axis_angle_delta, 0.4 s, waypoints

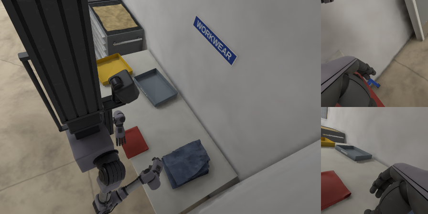R 352 -152 983, 3 44 -90, 84 48 26, 32, tips 15 23 124, 23 70 125, 5 70 125, -13 70 121, -33 71 109. L 228 194 845, 0 -2 -100, 32 95 -2, 96, tips 15 10 124, 26 -104 125, 5 -103 125, -16 -104 122, -39 -99 105. Base. Camera -29 -505 2415, 39 44 -81, 86 -48 16

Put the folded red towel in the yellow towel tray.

right position: 0.1 0.0 0.0; rotation: -0.11 -0.84 -0.53 0.1; gripper: 3.2; index: 0.0 0.0 0.0; ring: 0.0 0.0 0.0; little: 0.0 0.0 0.0
left position: 0.0 0.0 0.0; rotation: -0.50 -0.85 0.18 0.1; index: 0.0 0.0 0.0; middle: 0.0 0.0 0.0; ring: 0.0 0.1 0.0; little: 0.0 -0.1 0.0
base: -9.0 6.7 0.2
